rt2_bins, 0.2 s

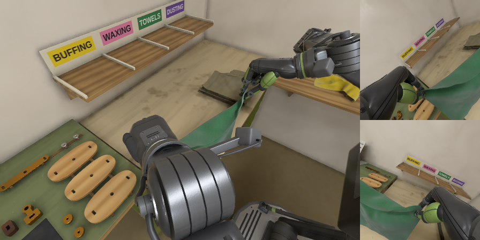R 435 21 346, 30 23 -93, 95 -10 28, 0, tips 15 39 125, 17 51 125, 6 45 63, -10 43 56, -22 42 51. L 498 311 347, 23 -16 -96, -89 37 -28, 0, tips 14 -37 125, 17 -49 125, 6 -45 63, -10 -43 56, -22 -42 51. Base. Camera 333 451 664, 42 -54 -73, -79 -62 0

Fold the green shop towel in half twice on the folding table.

0 110 151 139 133 132 120 255 128 128 128 128 128 128 128 128 128 128 128 128 128 128 128 124 147 139 129 134 120 255 128 128 128 128 128 128 128 128 128 128 128 128 128 128 128 128 128 128
